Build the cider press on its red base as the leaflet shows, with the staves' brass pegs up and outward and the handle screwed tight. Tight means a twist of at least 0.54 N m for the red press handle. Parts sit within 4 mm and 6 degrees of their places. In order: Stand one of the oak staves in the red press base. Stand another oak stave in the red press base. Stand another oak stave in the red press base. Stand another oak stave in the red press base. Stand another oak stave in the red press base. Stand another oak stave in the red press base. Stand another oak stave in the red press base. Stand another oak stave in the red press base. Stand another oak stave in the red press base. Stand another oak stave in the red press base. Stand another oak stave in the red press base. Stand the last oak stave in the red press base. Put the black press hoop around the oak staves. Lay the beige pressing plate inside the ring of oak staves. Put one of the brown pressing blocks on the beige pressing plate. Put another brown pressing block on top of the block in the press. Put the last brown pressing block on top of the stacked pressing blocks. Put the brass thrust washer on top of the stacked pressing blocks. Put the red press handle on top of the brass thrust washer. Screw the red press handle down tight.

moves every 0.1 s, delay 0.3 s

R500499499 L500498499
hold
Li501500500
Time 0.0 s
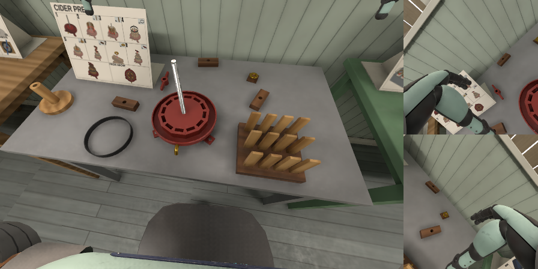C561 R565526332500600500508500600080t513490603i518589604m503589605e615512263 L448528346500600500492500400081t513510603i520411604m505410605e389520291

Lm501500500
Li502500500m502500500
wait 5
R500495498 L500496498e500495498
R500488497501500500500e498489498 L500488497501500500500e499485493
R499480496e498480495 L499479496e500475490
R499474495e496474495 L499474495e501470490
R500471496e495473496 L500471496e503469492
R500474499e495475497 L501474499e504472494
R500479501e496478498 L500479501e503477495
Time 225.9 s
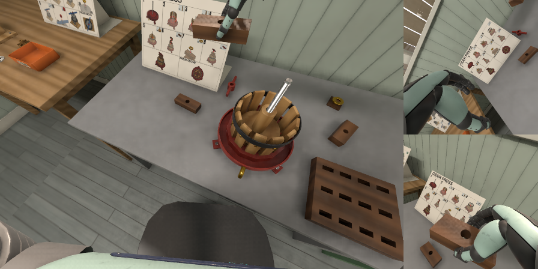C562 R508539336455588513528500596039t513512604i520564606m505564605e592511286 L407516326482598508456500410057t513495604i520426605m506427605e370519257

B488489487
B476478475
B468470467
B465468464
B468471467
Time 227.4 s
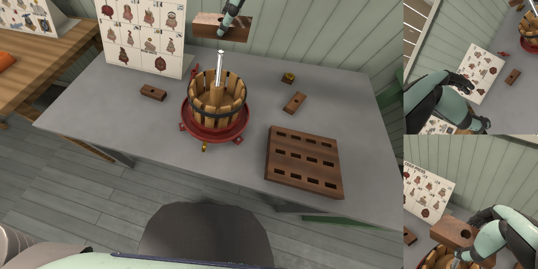C562 R508538335455588514528500596039t513512604i520564606m505564605e592510286 L407516326482598509456500410057t513495604i520426605m506427605e369519257

hold
R501506498
R502513496
R502515497
R501513499
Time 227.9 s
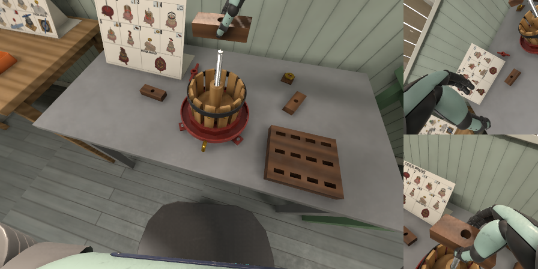C562 R508540336455588513528500596039t513512604i520564606m505564605e592511286 L407516326482598508456499410057t513495604i520426605m506427605e370519257

R500507500
hold
R501498498
hold
hold
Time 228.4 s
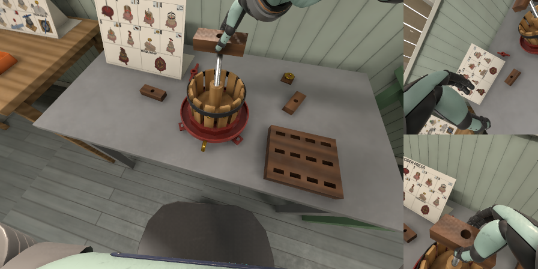C562 R508546336455588513528500596039t513512604i520564606m505564605e593514287 L407516326482598508456499410057t513495604i520426605m506427605e370519257

hold
R502499499
R502499499
hold
hold
R502499499500500501500
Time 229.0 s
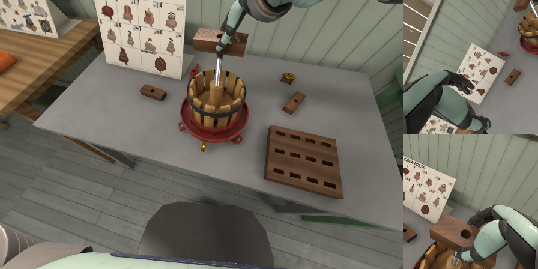C562 R508546336455588513528500596039t513512604i520564606m505564605e593514287 L407516326482598508456499410057t513495604i520426605m506427605e370519257

R502502500501500502500
R502504500501500502500
R502504499
R501504498500500501500
R501504498
R501504499
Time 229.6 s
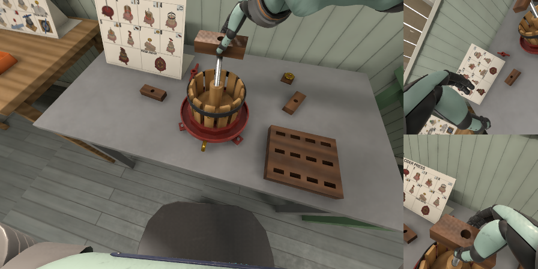C562 R508548336453587514528500596039t513512604i520564606m505564605e594516287 L407516326482598508456499410057t513495604i520426605m506427605e370519257

R501504499
R501502498
R501500498
hold
Ri500491498m499492498
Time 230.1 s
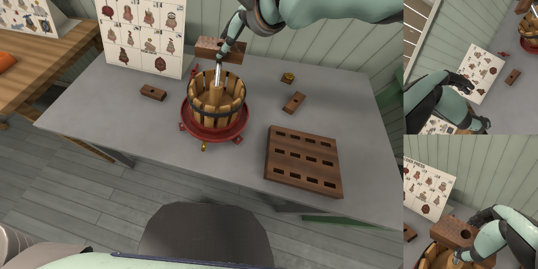C562 R508551336453587514528500596039t513512604i520564606m505564605e595517288 L407516326482598508456499410057t513495604i520426605m506427605e370519257

hold
R501504499
R501514499
R501523499
R502529499
R502530498
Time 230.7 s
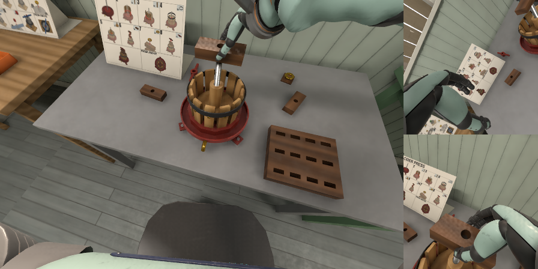C562 R508554336453587514528500596039t513512604i520563605m504564605e595519289 L407516326482598508456499410057t513495604i520426605m506427605e370519257

R501526498501500500500
R501521499
R501516499
R501510499
hold
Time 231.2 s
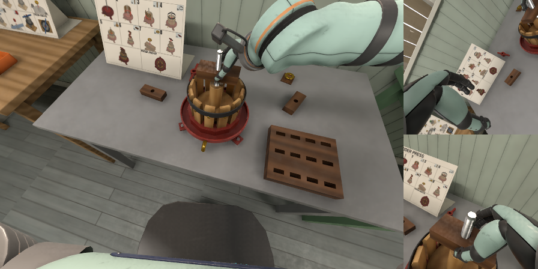C562 R508568336453587515528499596039t513512604i520563605m504564605e596528291 L407516326482598508456499410057t513495604i520426605m506427605e370519257

hold
hold
Rt501509499i500496499m500496499
Rt500499500i500499500m500499500
Ri500501500m500501500
Rt500499500i500502500m500502500
